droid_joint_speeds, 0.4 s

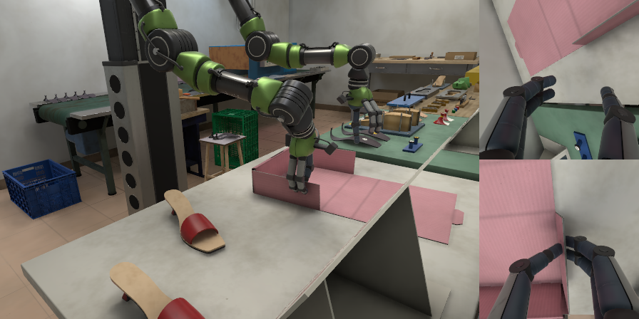R joints -4 25 53 41 -78 84, 599 -113 859, 1 0 -100, 2 -100 0, 0, tips 0 -2 142, 12 11 145, -12 11 145. L joints 6 23 67 -2 -94 -40, 666 230 932, 48 -34 -81, -67 45 -59, 72, tips 0 75 146, 12 -13 147, -12 -13 146. Torso joints 779. Base. Camera 924 -817 1213, -56 76 -34, 81 58 -4

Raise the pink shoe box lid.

[0.00, 0.00, 0.00, 0.00, 0.00, 0.00, 1.00, 0.000, 0.000, 0.000, 0.000, 0.000, 0.000, 0.000, 0.000, 0.000, 0.07, 0.11, -0.26, 0.06, 0.27, -0.56, 0.44, 0.000, 0.000, 0.000, 0.000, 0.000, 0.000, 0.000, 0.000, 0.000, 0.000, 0.000, 0.000, 0.000]
